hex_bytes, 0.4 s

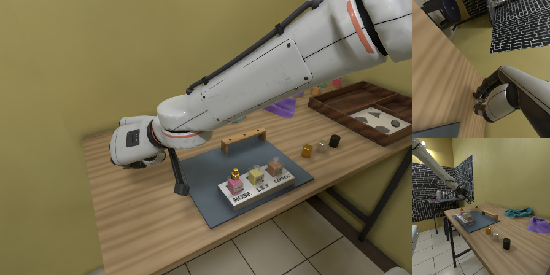R -172 424 500, 0 76 65, -100 1 -1, 12, tips 21 47 176, 34 80 178, 9 81 178, -14 59 83, -31 58 76. Camera 513, -2 58 82, 100 3 0

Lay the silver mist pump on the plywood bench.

825803820800800800FFF800800800800800800800800800800800800800800800
